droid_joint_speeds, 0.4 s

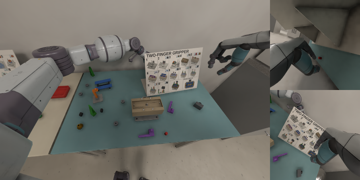R joints 127 77 -87 125 85 -66 26, 614 -297 300, 0 0 -100, 90 43 0, 16, tips 21 33 154, 23 84 155, 9 54 93. L joints 104 31 -88 75 111 -40 -80, 894 -1 85, 49 -16 -86, 18 98 -9, 16, tips 21 -32 153, 23 -83 155, 8 -54 93. Torso joints 458. Base. Head 11 51. Camera 203 14 560, 62 12 -77, 18 -98 0

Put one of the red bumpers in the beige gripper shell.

[0.00, 0.00, 0.00, 0.00, 0.00, 0.00, 0.00, 0.87, 0.000, 0.000, 0.000, 0.000, 0.000, 0.000, 0.000, 0.000, 0.000, -0.03, -0.25, -0.01, -0.26, -0.01, 0.03, -0.02, 0.86, 0.000, 0.000, 0.000, 0.000, 0.000, 0.000, 0.000, 0.000, 0.000, -0.001, 0.000, 0.000, 0.000, 0.00, 0.00]
